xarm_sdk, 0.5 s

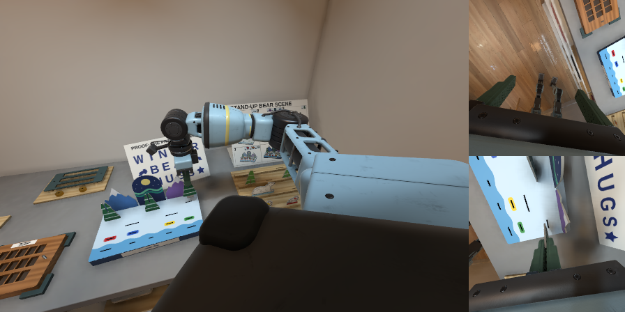R 463 -414 127, -1 0 -100, 70 -71 -1, 3. L 494 125 331, 0 0 -100, 0 -100 0, 110. Base. Head -63 34. Camera 119 -79 538, 37 -74 -56, -89 -45 0
right.set_servo_cartesian([463.2, -413.6, 126.7, -179.5, 0.1, 44.4])
right.set_gripper_position(20)
left.set_servo_cartesian([493.8, 124.8, 330.8, 180.0, -0.1, 0.0])
left.set_gripper_position(850)
base.move(0.0, 0.0, 0.0)
head.move(-63.4, 34.0)

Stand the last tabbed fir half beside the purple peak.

right.set_servo_cartesian([472.0, -409.1, 109.5, -179.7, -0.3, 44.4])
right.set_gripper_position(0)
left.set_servo_cartesian([493.6, 124.6, 330.8, 179.9, -0.1, 0.0])
